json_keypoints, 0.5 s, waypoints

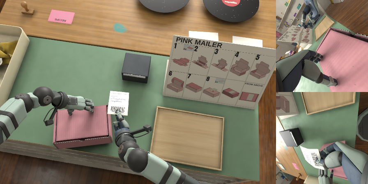R 522 -191 173, 93 36 -7, -6 -2 -100, 0, tips 13 32 104, 20 42 105, 5 41 106, -8 36 48. L 557 -29 84, 0 0 -100, -15 99 0, 76, tips 16 5 104, 18 -84 105, 1 -83 106, -10 -83 102. Base. Camera 225 -263 1100, 38 0 -92, 1 -100 1
{"right": {"points": [410.3, -233.4, 181.6, 522.9, -190.5, 183.3, 521.6, -191.0, 163.4], "thumb": [12.5, 32.2, 104.5], "index": [19.8, 42.3, 105.4], "middle": [5.1, 40.5, 105.6], "ring": [-8.4, 35.9, 47.9]}, "left": {"points": [556.8, -28.8, 203.6, 550.0, 18.0, 83.3, 564.5, -76.5, 83.8], "thumb": [15.5, 4.9, 104.4], "index": [18.1, -83.7, 105.3], "middle": [1.0, -82.8, 105.6], "ring": [-10.4, -83.3, 102.2]}, "base": [0.0, 0.0, 0.000]}

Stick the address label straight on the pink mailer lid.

{"right": {"points": [411.4, -233.2, 181.4, 523.9, -190.3, 183.0, 522.6, -190.8, 163.0], "thumb": [12.7, 40.2, 101.8], "index": [18.8, 39.5, 103.6], "middle": [5.1, 36.6, 104.0]}, "left": {"points": [550.5, -27.3, 197.5, 543.4, 17.7, 77.4, 557.5, -73.1, 77.7], "thumb": [8.8, 3.4, 104.4], "index": [17.9, -82.5, 105.3], "middle": [2.9, -79.9, 105.3], "ring": [-10.3, -84.0, 102.1]}, "base": [0.0, 0.1, 0.000]}
